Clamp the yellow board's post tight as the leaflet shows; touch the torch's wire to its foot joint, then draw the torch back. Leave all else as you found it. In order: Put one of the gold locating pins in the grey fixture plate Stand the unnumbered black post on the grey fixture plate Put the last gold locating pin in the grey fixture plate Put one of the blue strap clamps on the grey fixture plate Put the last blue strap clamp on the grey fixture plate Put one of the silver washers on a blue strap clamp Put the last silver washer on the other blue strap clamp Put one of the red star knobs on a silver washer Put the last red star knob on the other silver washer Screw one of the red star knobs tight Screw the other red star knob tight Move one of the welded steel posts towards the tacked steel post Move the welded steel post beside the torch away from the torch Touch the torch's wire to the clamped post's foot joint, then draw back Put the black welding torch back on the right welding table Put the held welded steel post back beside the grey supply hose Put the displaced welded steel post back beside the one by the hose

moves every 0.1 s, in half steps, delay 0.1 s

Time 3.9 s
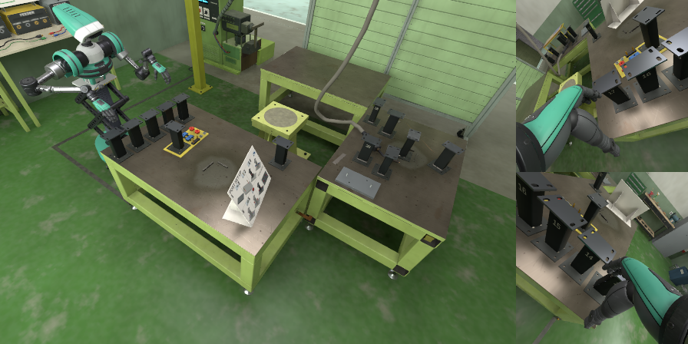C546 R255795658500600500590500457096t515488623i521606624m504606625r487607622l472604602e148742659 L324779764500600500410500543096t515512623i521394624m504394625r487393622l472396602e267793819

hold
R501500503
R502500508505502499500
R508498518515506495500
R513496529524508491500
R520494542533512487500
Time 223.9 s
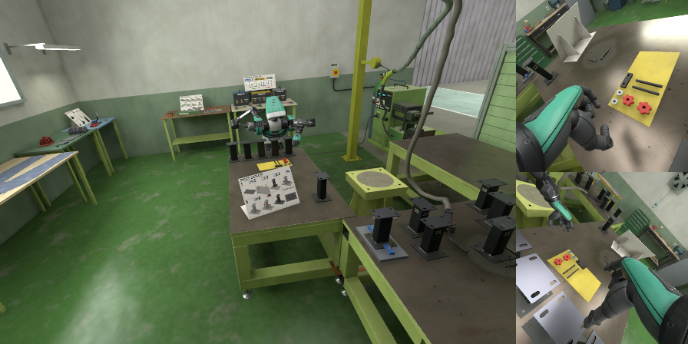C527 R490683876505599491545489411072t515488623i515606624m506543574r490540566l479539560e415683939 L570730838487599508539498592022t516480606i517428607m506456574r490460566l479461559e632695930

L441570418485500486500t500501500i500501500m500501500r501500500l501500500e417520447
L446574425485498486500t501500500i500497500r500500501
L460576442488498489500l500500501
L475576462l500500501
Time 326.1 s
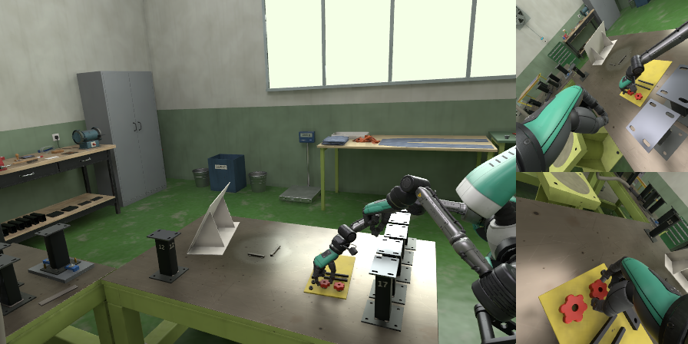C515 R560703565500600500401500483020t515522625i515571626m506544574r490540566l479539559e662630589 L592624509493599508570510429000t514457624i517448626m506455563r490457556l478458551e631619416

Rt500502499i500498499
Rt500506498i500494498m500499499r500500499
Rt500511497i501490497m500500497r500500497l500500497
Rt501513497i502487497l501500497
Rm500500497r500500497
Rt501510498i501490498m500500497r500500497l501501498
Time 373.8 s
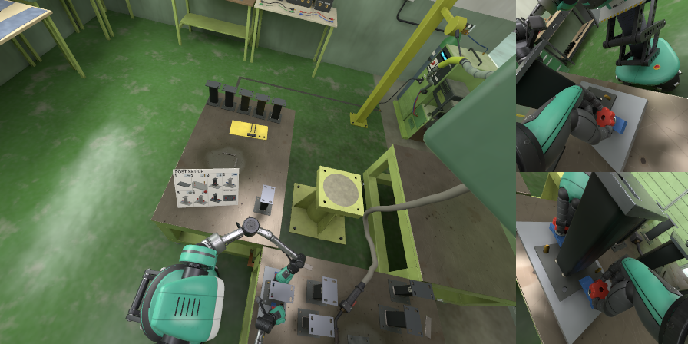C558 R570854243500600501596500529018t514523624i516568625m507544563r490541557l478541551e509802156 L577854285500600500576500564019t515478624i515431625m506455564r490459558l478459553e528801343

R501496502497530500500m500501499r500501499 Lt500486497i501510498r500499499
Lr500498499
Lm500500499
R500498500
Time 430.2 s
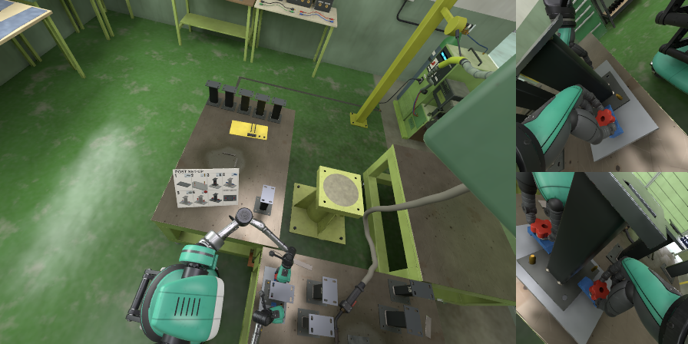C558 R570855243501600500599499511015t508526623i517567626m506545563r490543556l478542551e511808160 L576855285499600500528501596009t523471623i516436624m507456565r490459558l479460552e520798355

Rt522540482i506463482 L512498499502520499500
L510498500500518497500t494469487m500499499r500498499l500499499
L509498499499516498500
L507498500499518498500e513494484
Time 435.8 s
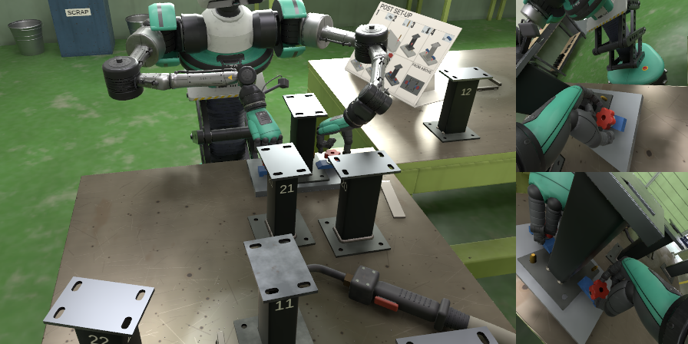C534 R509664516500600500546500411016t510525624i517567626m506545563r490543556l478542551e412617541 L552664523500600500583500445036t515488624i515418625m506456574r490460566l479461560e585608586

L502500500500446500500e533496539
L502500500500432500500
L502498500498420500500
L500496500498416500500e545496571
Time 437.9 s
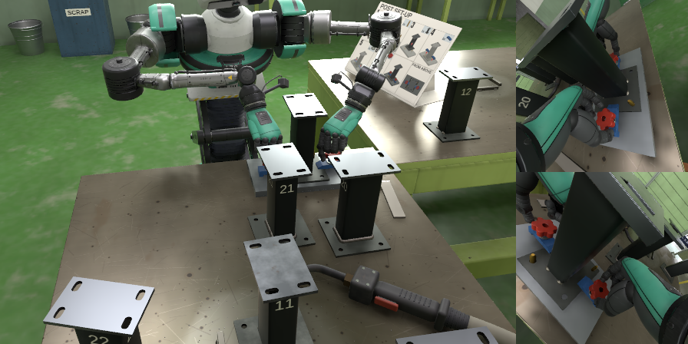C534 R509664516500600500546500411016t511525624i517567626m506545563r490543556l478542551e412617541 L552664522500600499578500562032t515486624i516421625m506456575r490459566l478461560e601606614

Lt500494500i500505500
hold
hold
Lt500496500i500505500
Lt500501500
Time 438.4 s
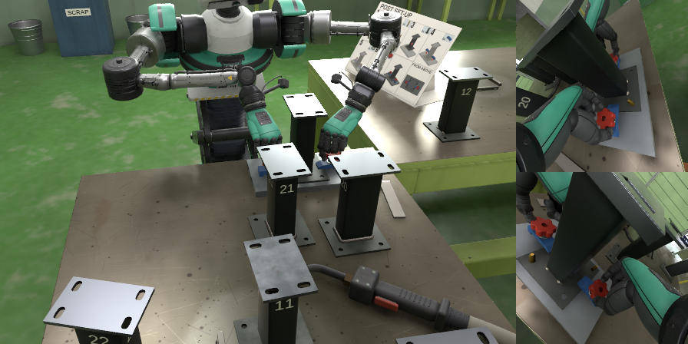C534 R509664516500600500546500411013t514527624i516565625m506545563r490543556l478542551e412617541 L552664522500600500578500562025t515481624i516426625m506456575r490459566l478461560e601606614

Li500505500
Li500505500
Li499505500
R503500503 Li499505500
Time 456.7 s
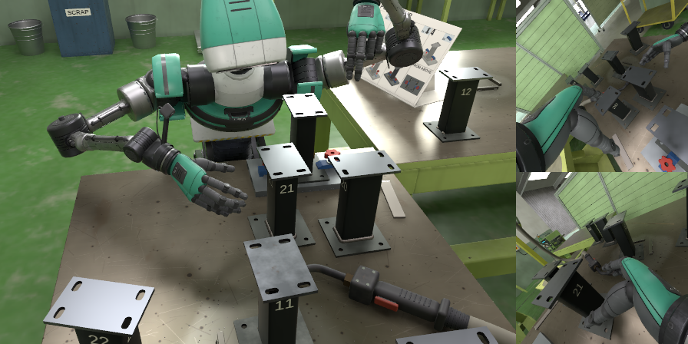C534 R490643455590538523524500403096t515488623i521604625m504606625r487607622l472604602e377648520 L555593499498599489517511598096t515512623i524394624m507394625r490460566l479461560e604605572

R526518506
R509508504
hold
hold
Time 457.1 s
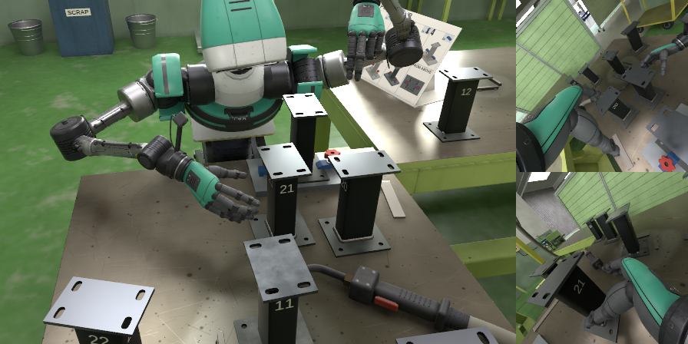C534 R495647456590538522524500403096t515488623i521604625m504606625r487607622l472604602e379649518 L555594499498599489517511598096t515512623i524394624m507394625r490460566l479461560e604605572

R500498500
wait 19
R529502507
R555506515
R573504520500498498500
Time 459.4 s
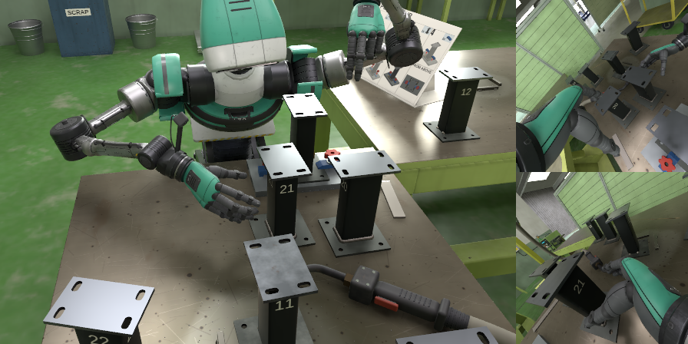C534 R499647456590538522524500403096t515488623i521604625m504606625r487607622l472604602e382650515 L554593499499599489517511598096t515512623i524394624m507394625r490460566l479461560e604605572

R571502519
R564498517
R552498516e533502477
R529498509
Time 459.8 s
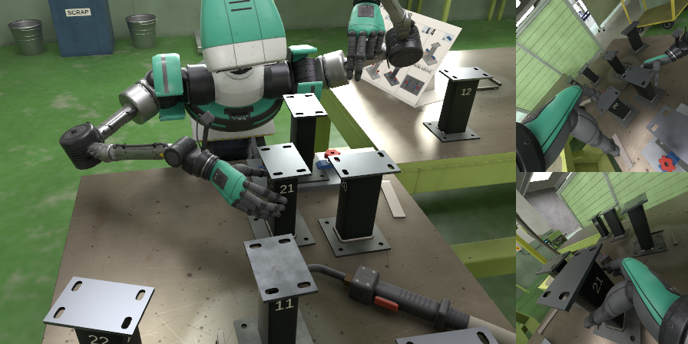C534 R512647460590537523525500403096t515488623i521604625m504606625r487607622l472604602e390652509 L555594499499599489517511598096t515512623i524394624m507394625r490460566l479461560e604605572

R512498505
hold
hold
hold
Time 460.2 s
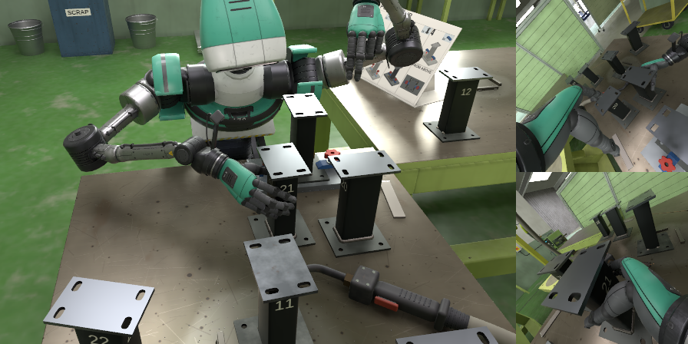C534 R515647460590537522524500403096t515488623i521606624m504606625r487607622l472604602e391652509 L555594499498599489517511598096t515512623i524394624m507394625r490460566l479461560e604605572

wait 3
Rt500509501m500495500r500495500l500497502
hold
Rt500508501m500495500
Rt500506500m500495500r500496499l500497502
Rt500506500m500495500l500496502
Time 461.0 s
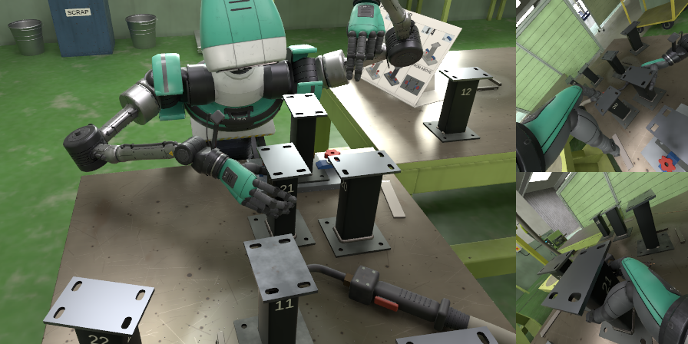C534 R515647460590537522524500403091t515497624i521606624m504601625r487602622l472602604e391652509 L555594499498599489517511598096t515512623i524394624m507394625r490460566l479461560e604605572

Rm500495500r500496500
Rt500506500m500495500r500494500
Rt500502500m500495500l500498501
Rt500502500i500499500m500495500r500495500
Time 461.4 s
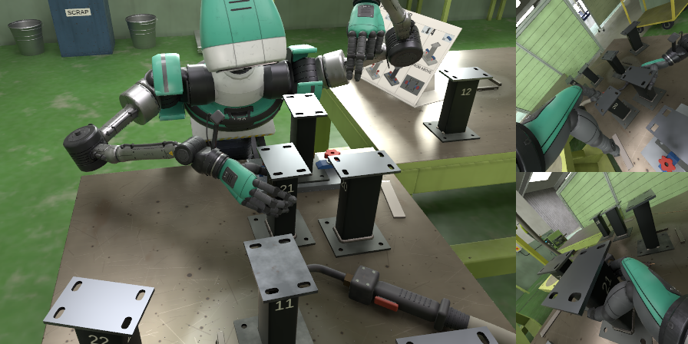C534 R515647460590537522524500403082t515503624i521606624m504594625r488595622l472598606e391652509 L555594499498599489517511598096t515512623i524394624m507394625r490460566l479461560e604605572

Rm500495500r500495500l501498501
Rm500495500r500495500l501497501
Rm500495500r500495500l500496501
Rt500513501i500494502m500498500r500502500l500498501
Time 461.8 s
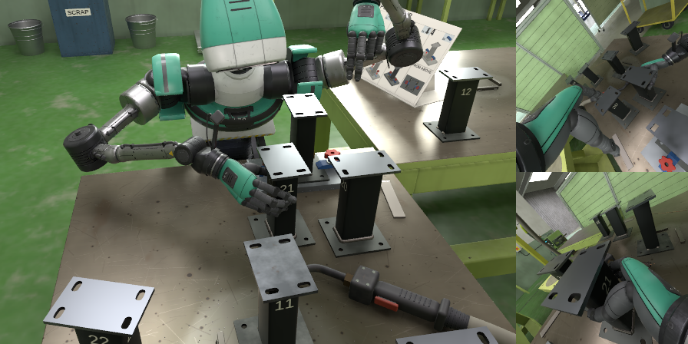C534 R515647460590537522524500403080t515502624i521605624m504590625r488590621l472595607e391652509 L555594499498599489517511598096t515512623i524394624m507394625r490460566l479461560e604605572

Rt501529498i500486503m500494499
Rt503543493i500479504m500490499
Rm500488499r500498500
Rt503542491m500485498r500494500l500499501
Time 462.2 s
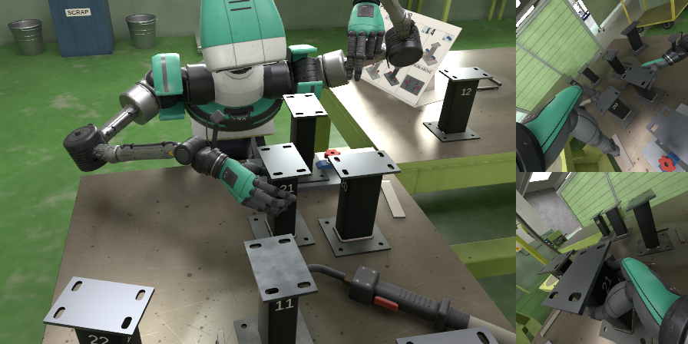C534 R515647460590537523524500403073t515506624i520597626m504590625r488592621l472593608e391652509 L554593499499599489517511598096t515512623i524394624m507394625r490460566l479461560e604605572

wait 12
Rt502541492i500488502r500496500
hold
hold
hold
hold
hold
hold
hold
hold
hold
hold
hold
R500480502
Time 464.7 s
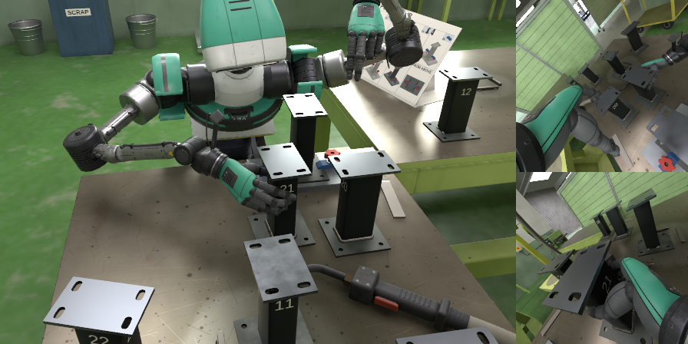C534 R514647461590537523525500403072t515506624i520596627m504590625r487590621l472592608e391652509 L555594499498599489517511598096t515512623i524394624m507394625r490460566l479461560e604605572

R500464500
R500448500
R498440500i501484502m501487499r501495500
R493444504
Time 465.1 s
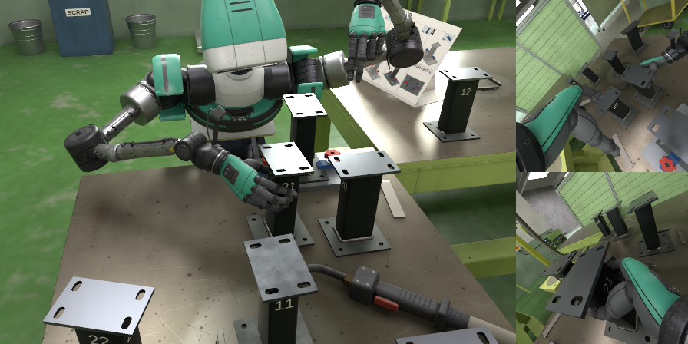C534 R515642460590537523525501403071t508507624i519594627m503591625r487592621l472593608e392650508 L555594498498599490517511598096t515512623i524394624m507394625r490460566l479461560e604605572

R495468503
hold
R498488500498500500500
R497488503
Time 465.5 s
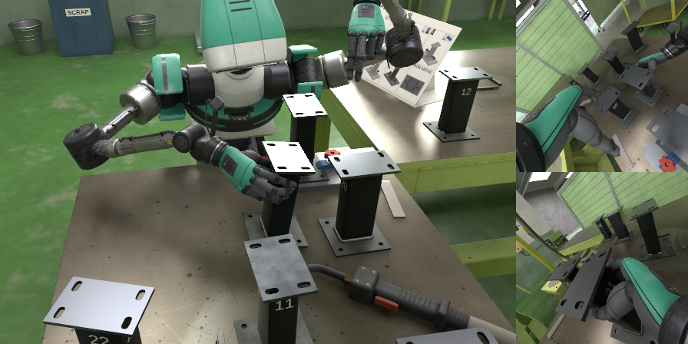C534 R515639460590537523524501403070t506507624i519593627m503591625r487592621l472593608e392649507 L555594498498599490517511598096t515512623i524394624m507394625r490460566l479461560e604605572

hold
hold
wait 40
R482478501500502494500
R465468499504502484500
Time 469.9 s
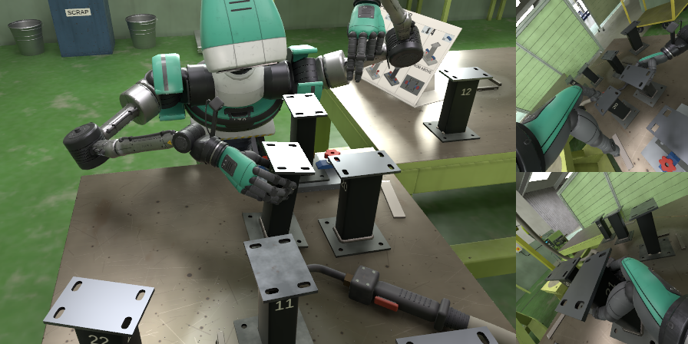C534 R515639460590537523524501403070t506507624i519593627m503591626r487592621l472593608e391649508 L555594498498599490517511598096t515512623i524394624m507394625r490460566l479461560e604605572

R449462495507504480500
R443466494506504482500e460496529
R431474489503506489500e453490535
R417482482501508496500e449488542
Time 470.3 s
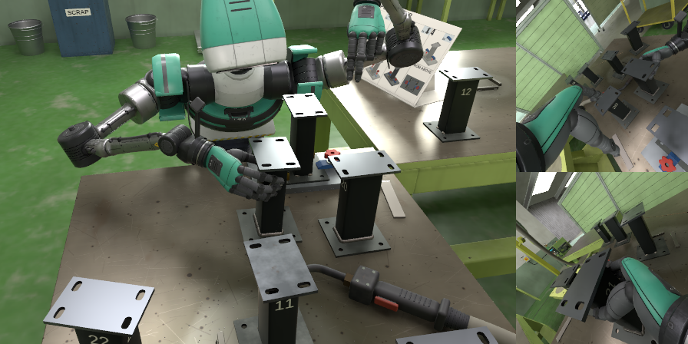C534 R507635458594526522522503403070t506507623i519593627m503591626r487592621l472593608e386650512 L555594498498599490517511598096t515512623i524394624m507394625r490460566l479461560e604605572

R406484479500508498500e448488548
R401480478498508500500e453486549
R401480476498508500500e457486548
R402482474498510500500e462486545
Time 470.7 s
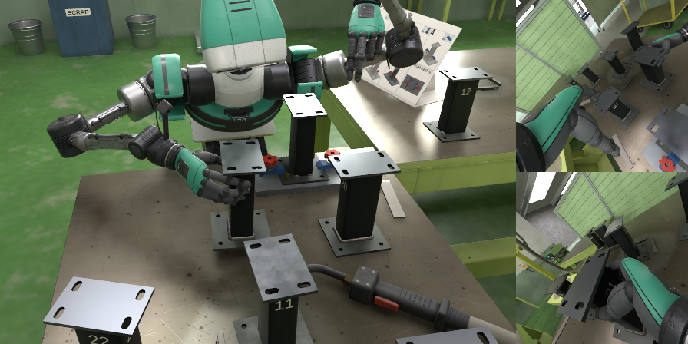C534 R489634453596524517517504401070t505507623i519593627m503591625r487592621l472593608e376648521 L555594498498599490517511598096t515512623i524394624m507394625r490460566l479461560e604605572

R405486467498510500500e469490539
R411486459498510499500e480494528
R424484452498510499500e491498513
R437486448498510500500e500502500
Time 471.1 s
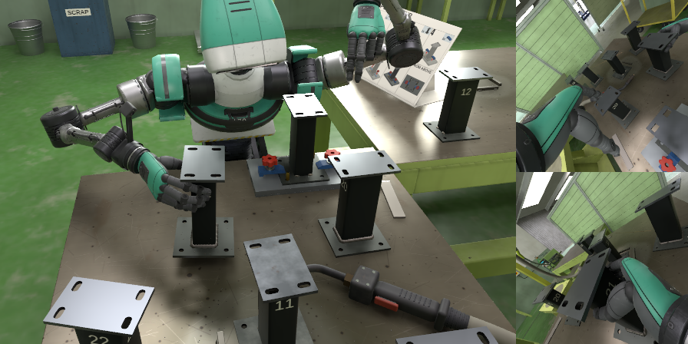C534 R469634445597524510509503400070t505507623i519593627m503591625r487592621l472593608e369646529 L555594498498599490517511598096t515512623i524394624m507394625r490460566l479461560e604605572

R451486445498510500500e509506487
R460488442500512500500e514506482
R468488440498512499500e518506475
R474488439498512499500
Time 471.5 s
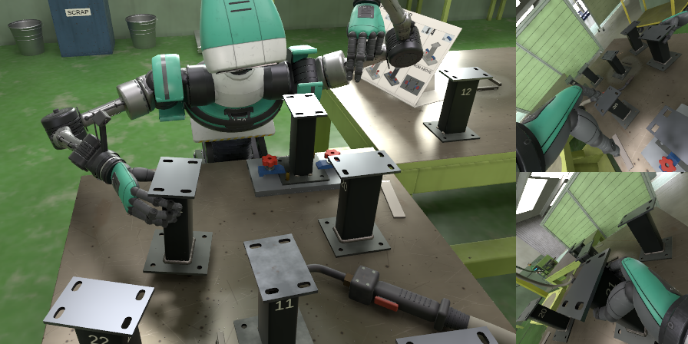C534 R460634434597524504503503400070t505507623i519593627m503591625r487592621l472593608e371647527 L555594498498599490517511598096t515512623i524394624m507394625r490460566l479461560e604605572

R480488437498512500500
R482488439498510500500
R486488446498510500500
R488488454498508500500
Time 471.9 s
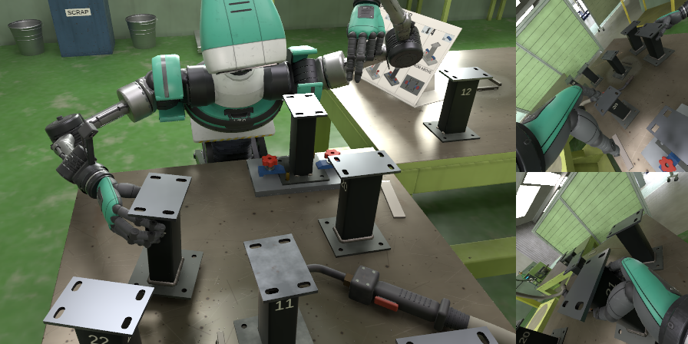C534 R455635420597524497496503400070t505507623i519593627m503591625r487592621l472593608e376649521 L555594498498599490517510598096t515512623i524394624m507394625r490460566l479461560e604605572

R494486475498506500500
hold
R500482506
hold
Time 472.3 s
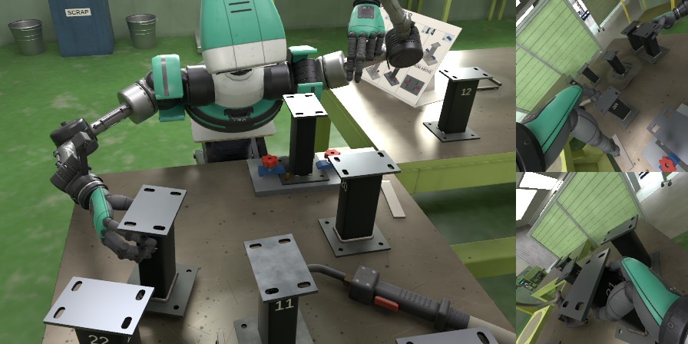C534 R454636413597524493492503400070t504507623i519593627m503592625r487592621l472594608e380650517 L555594498499599490517510598096t515512623i524394624m507394625r490460566l479461560e604605572

hold
R499486504500500500500
hold
R500484506
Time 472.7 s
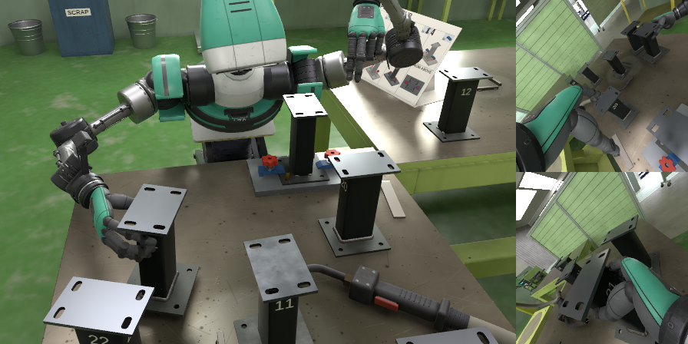C534 R454636413597524493492503400070t505507623i519593627m503592625r487592621l472594608e380650517 L555594498498599490517510598096t515512623i524394624m507394625r490460566l479461560e604605572

hold
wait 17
R497486505
R497492505
R499496504
